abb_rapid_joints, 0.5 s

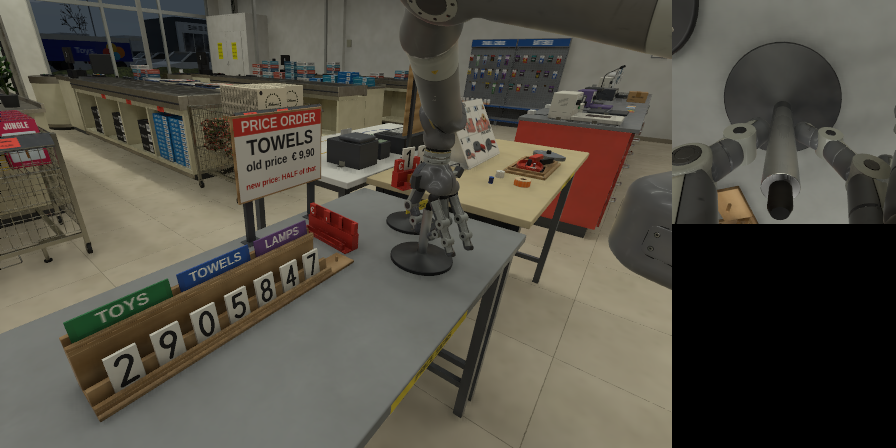R joints -44 74 -59 102 60 67 104, 600 -2 908, 0 0 -100, -99 -11 0, 21, tips 0 -25 175, 30 107 171, 0 19 177, -30 107 171. Torso joints 917. Base. Camera -7 539 1289, 82 -39 -43, -42 -91 2
MoveAbsJ [-43.5,74.0,-59.3,102.1,60.3,67.1,104.2], vmax, fine, tool0;
g_MoveTo 21.1;
Set_thumb [0.0,-25.1,175.2];
Set_index [30.3,106.9,170.7];
Set_middle [0.0,19.3,176.8];
Set_ring [-30.3,106.9,170.7];
Set_torso [916.9];
Set_base [0.0,0.0,0.0];

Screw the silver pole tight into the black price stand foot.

MoveAbsJ [-37.1,66.2,-49.2,101.7,53.4,55.8,51.0], vmax, fine, tool0;
g_MoveTo 30.5;
Set_thumb [0.0,-28.3,175.2];
Set_index [30.3,115.1,164.5];
Set_middle [0.0,26.1,177.8];
Set_ring [-30.3,115.1,164.5];
Set_torso [917.8];
